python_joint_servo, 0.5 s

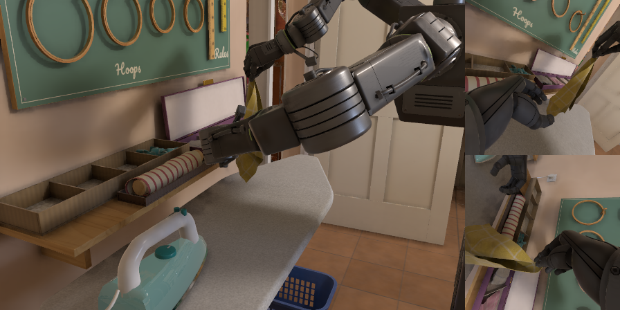R joints 126 13 -116 118 53 -63 49, 501 30 1237, 60 -38 -71, 53 85 0, 0, tips 12 39 105, 18 42 105, 5 41 106, -10 38 102, -24 40 92. L joints 43 76 -69 107 165 -29 -29, 452 198 1099, -18 -91 -38, -98 21 -4, 29, tips 12 -19 105, 17 -60 105, 3 -61 105, -11 -60 102, -23 -62 91. Torso joints 869. Base. Camera -9 1013 1366, 48 -82 -30, -86 -50 0
right.servo_j([2.205, 0.224, -2.030, 2.063, 0.922, -1.098, 0.860])
right.gripper.move(0.000)
right.move_thumb(0.012, 0.039, 0.105)
right.move_index(0.018, 0.042, 0.105)
right.move_middle(0.005, 0.041, 0.106)
right.move_ring(-0.010, 0.038, 0.102)
right.move_little(-0.024, 0.040, 0.092)
left.servo_j([0.745, 1.325, -1.202, 1.866, 2.879, -0.500, -0.500])
left.gripper.move(0.029)
left.move_thumb(0.012, -0.019, 0.105)
left.move_index(0.017, -0.060, 0.105)
left.move_middle(0.003, -0.061, 0.105)
left.move_ring(-0.011, -0.060, 0.102)
left.move_little(-0.023, -0.062, 0.091)
torso.move(0.869)
base.move(0.000, 0.000, 0.000)

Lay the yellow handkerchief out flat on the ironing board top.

right.servo_j([2.229, 0.266, -1.997, 2.132, 0.940, -1.108, 0.835])
right.move_thumb(0.015, 0.061, 0.095)
right.move_index(0.016, 0.028, 0.099)
right.move_middle(0.004, 0.033, 0.102)
right.move_ring(-0.010, 0.039, 0.102)
right.move_little(-0.023, 0.041, 0.092)
left.servo_j([0.620, 1.092, -1.042, 1.677, 2.799, -0.712, -0.391])
left.gripper.move(0.027)
left.move_index(0.017, -0.059, 0.105)
left.move_middle(0.003, -0.060, 0.105)
